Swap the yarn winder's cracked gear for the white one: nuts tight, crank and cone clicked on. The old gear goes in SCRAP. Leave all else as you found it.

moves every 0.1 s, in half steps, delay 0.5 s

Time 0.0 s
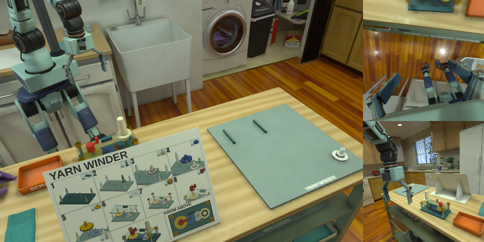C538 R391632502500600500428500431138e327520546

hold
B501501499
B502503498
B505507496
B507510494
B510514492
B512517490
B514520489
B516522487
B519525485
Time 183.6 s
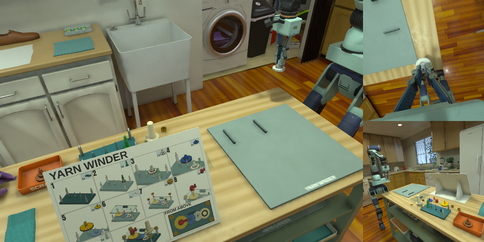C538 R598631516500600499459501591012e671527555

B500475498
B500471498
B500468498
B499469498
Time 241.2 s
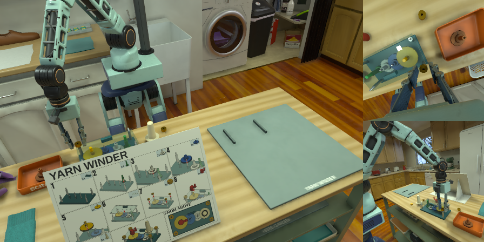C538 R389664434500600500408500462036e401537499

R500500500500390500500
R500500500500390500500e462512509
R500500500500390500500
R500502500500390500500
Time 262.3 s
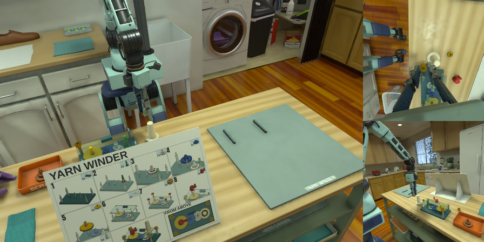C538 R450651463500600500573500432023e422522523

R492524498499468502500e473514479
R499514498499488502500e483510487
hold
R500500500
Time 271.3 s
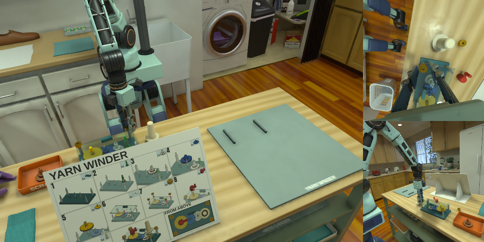C538 R435664456499600500584501446036e412528509

R498500499
hold
hold
hold
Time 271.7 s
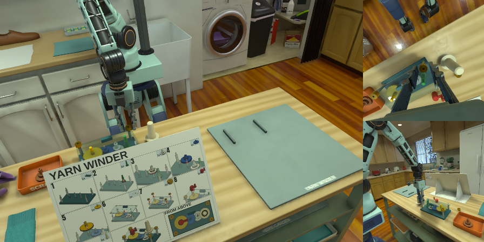C538 R435664456499600500597501525036e405530508

R500500500500500500481
hold
hold
hold
hold
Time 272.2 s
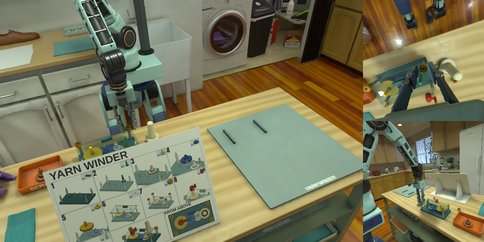C538 R434665456499600500594500534036e402531507

hold
R500500500500508500490
R500500500500548500500
R500500500500588500500
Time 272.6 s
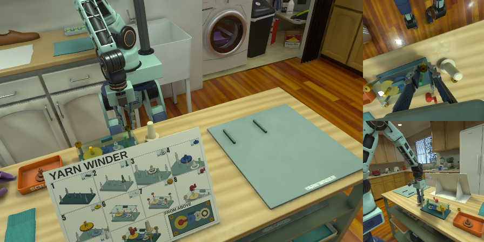C538 R434665456499600500594500534024e402531507

R502500501500606500500
R502500501500610500500
R502500501500610500500
R502500501500610500500
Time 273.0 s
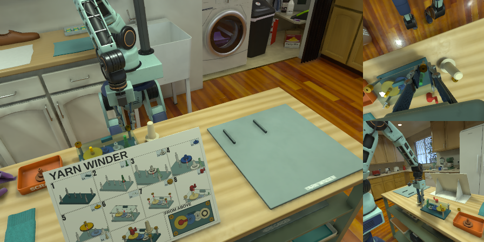C538 R434665456499600500596500527023e402531507

R502500501500612500500
R502500499500610500500
R502500501500608500500
R502498501500610500500
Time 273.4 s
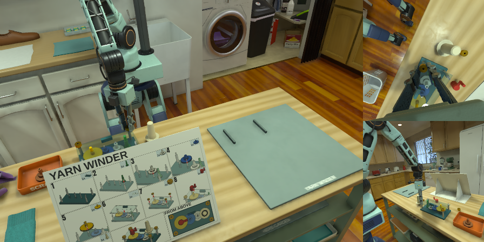C538 R434665456500600500587500451023e409529509

R502498499500612500500
R502498499500612500500
R502498499502610501500
R502498499502612501500
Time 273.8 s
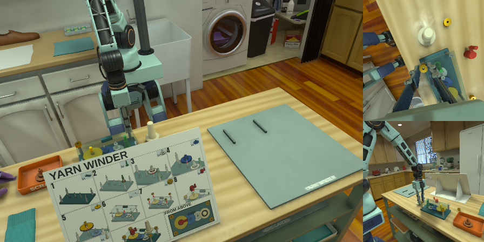C538 R434665456500600500522500402023e415528510

R502498499500612500500
R502498499498610499500
R501498496500610500500
R501498496500610500500
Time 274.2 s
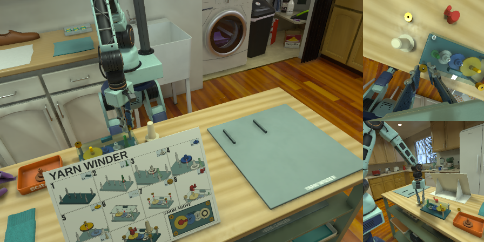C538 R434665456500600500442500419023e421527511

R501498498499610502500
R501498498499612502500
R501498498499610502500
R499498498499608502500
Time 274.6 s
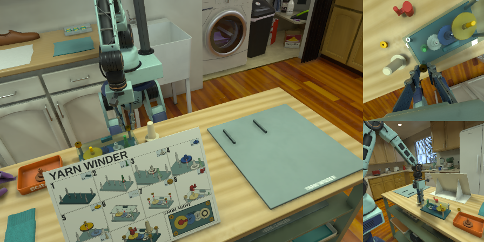C538 R434665456501600500401501489023e426527512

R499498498499610502500
R499498498499610502500
R499496498499610502500
R498496499499612502500
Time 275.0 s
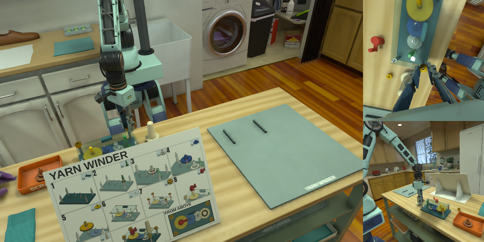C538 R434665456500600500426500567023e432527512

R498496499500612500500
R498498499500612500500
R500498500499610502500
R500498500499608502500
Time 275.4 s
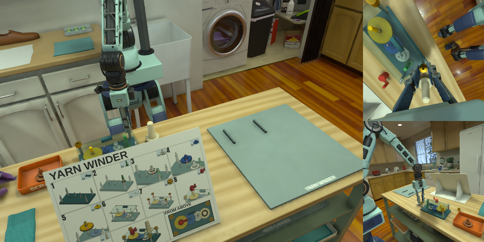C538 R434665456500600500499500600023e437528513

R500498500500610500500
R500498500500604500500
R500498500500564500500
R502498501500522500500
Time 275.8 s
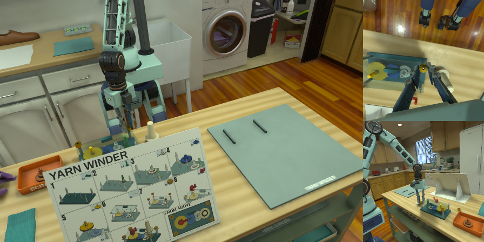C538 R434665456500600500574500567023e444529513

hold
R502498501500500500500
hold
R502498501500500500515
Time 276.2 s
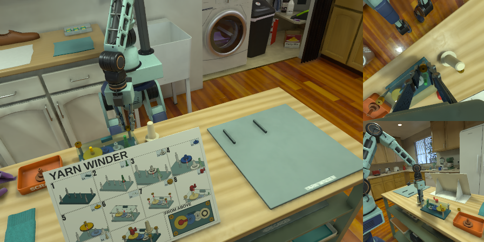C538 R434665456500600500600500497023e451531514

R502498501500498500512
hold
hold
R499500502502492501500
R499500502502454501500
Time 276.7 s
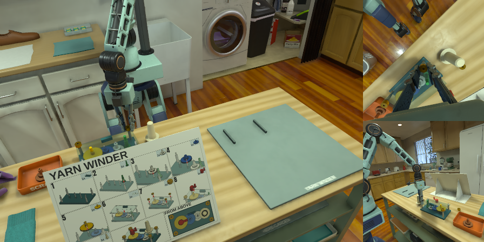C538 R434665456500600500600500492023e452532514

R500500500500412500500
R498500499498392499500
R498498499500388500500
R500500500500388500500
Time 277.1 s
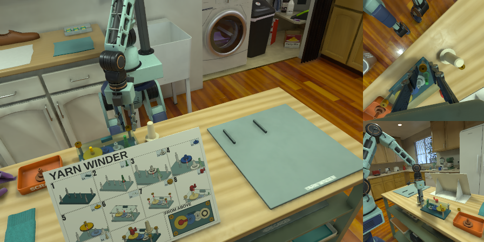C538 R435665456500600500600500493036e452531515

R500500500500392500500
R500500500500390500500
R500500500500390500500
R500500500501390498500
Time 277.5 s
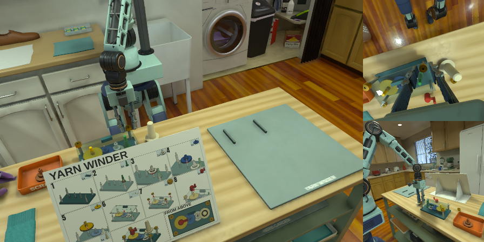C538 R434665456500600500589500546036e447530514

R500500500501392498500
R500500500500388500500
R500500500500388500500
R500500500500390500500
